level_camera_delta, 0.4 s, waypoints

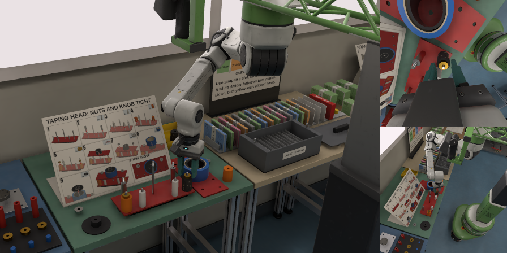R 21 843 1302, 0 100 0, 94 0 -34, 38. Base. Camera 931, 2 46 89, 100 -4 0

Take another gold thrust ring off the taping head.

R500505500500500500462 B500500500
